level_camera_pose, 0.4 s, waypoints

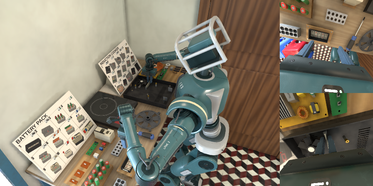R 36 1018 1382, 0 100 0, 91 0 -41, 13. L -96 886 697, 0 100 1, 40 -1 91, 80. Base. Camera 1856, -3 64 77, 100 4 0
R509754595500600500591500459013 L476721424500600501540499591080 B500500500

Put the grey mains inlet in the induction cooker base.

R509751596500600500592500460013
